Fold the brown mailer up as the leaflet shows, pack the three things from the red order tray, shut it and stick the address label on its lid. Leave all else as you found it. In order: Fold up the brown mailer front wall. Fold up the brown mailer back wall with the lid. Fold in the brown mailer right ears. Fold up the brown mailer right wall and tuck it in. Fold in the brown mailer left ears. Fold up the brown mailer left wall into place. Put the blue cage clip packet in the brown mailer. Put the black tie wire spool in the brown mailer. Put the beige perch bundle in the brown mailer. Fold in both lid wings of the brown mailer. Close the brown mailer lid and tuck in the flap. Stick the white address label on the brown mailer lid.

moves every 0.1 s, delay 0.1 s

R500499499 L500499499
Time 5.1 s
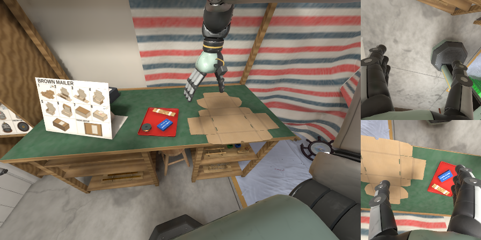C544 R526560355500600500405500469126t500425645i523574647m500574647r477574647e582488306 L361579277500600500595500531126t500576645i523426647m500426647r477426647e434502285 E482544

E510497
E534491
E568483
E599475
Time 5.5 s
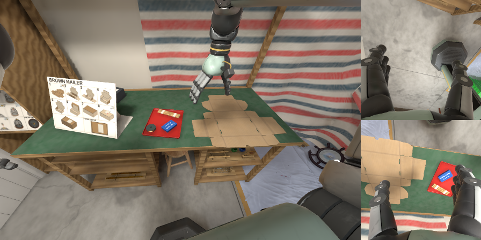C542 R540560351500600500402500480126t500425645i523574647m500574647r477574647e591489295 L367579293500600500598500520126t500576645i523426647m500426647r477426647e441502292 E489542

E620469
E624468
E611471
E583479
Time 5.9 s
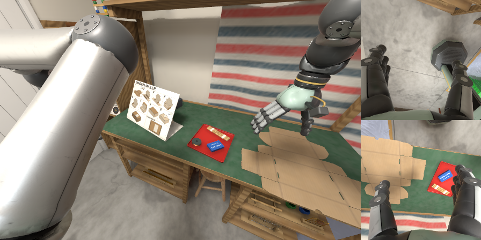C534 R595563315500600500405500531126t500425645i523574647m500574647r477574647e612492242 L416582349500600500595500469126t500576645i523426647m500426647r477426647e480505313 E518534

hold
hold
hold
hold
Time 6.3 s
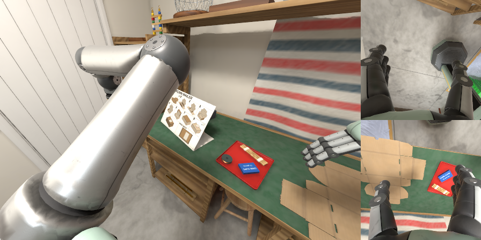C532 R608564298500600500411500546126t500425645i523574647m500574647r477574647e613492224 L437583361500600500589500454126t500576645i523426647m500426647r477426647e494506315 E528532

hold
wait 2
L505500505506502495500e495491496
L510500512511503490500e488482492
L511500514513503489500e485479491
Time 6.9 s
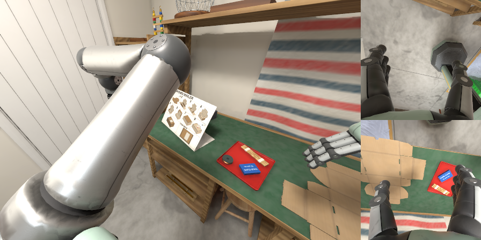C532 R608564298500600500411500546126t500425645i523574647m500574647r477574647e613492223 L439583363505600505588498452126t500576645i523426647m500426647r477426647e492502313 E528532

L511501514514504489500e483480491
L512501513514504488500e481481492
R500500499 L513501513514504488500e478482494
L512501513513504489500e475483495
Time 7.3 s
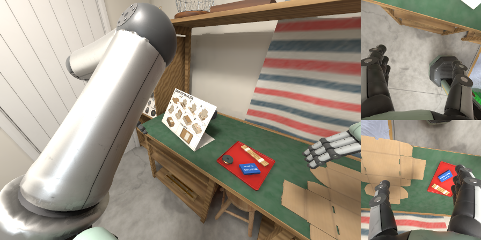C532 R608564298500600500411500546126t500425645i523574647m500574647r477574647e613492224 L445584370522594524584494447126t500576645i523426647m500426647r477426647e483493310 E528532

L511501513513503489500e472484496
L512500513514503488500e469486497
L512501513514504488500e467490500
L511501514514504489500e467495505
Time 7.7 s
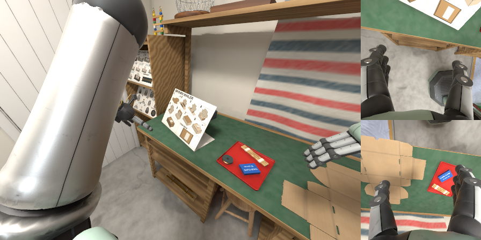C532 R608564298500600500411500546126t500425645i523574647m500574647r477574647e613493224 L451584377539582541580491441126t500576645i523426647m500426647r477426647e470487308 E528532

L511502514513504489500e464498507
L512502514513504488500e460500508
L512501514514503488500
L513501515514504488500
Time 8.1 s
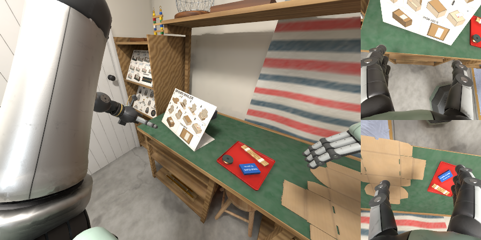C532 R609564298500600500411500546126t500425645i523574647m500574647r477574647e613493224 L456585384555565552575491434126t500576645i523426647m500426647r477426647e454488312 E528532

L513502515513504489500e465515517
L513502515513504488500e457517514
L513501514514503488500e454520513
L512502514514503488500e456526515
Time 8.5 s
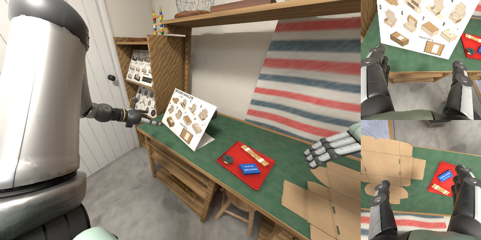C532 R609564298500600500411500546126t500425645i523574647m500574647r477574647e613492223 L462585391567543560569492428126t500576645i523426647m500426647r477426647e437495318 E528532

L512502514514504489500e457531515
L513502514513504489500e457536514
L513501515513504488500
L512501514513503489500e485543522
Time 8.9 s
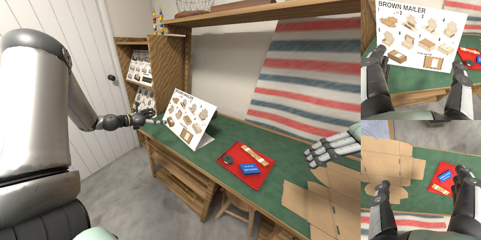C532 R609565298500600500411500546126t500425645i523574647m500574647r477574647e613493223 L468586398576519562564496423126t500576645i523426647m500426647r477426647e419510324 E528532

L507501509509502492500e504531520
L504500502
hold
L501497498501500500500
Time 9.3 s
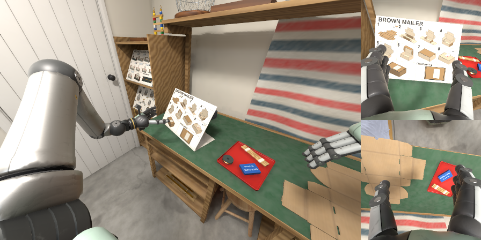C532 R609564298500600500411500546126t500425645i523574647m500574647r477574647e613492223 L471587401579505561561499421126t500576645i523426647m500426647r477426647e420517328 E528532

hold
E499500
E486504
E461513
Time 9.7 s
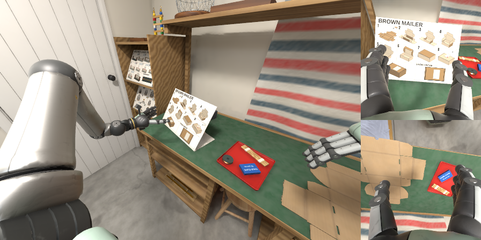C532 R608564299500600500411500546126t500425645i523574647m500574647r477574647e613492224 L470586402579505562562499421126t500576645i523426647m500426647r477426647e420517328 E528532

E429524
E398534
E372542
E354549
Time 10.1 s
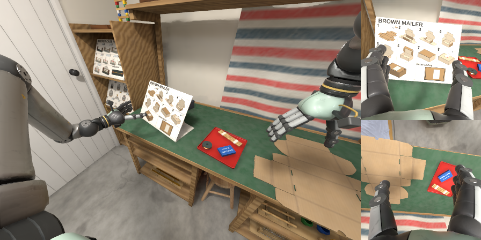C538 R581562329500600500401500516126t500425645i523574647m500574647r477574647e609490259 L418584384556505583583499444126t500576645i523426647m500426647r477426647e393515299 E510538

E345552
E348551
E360546
E383539
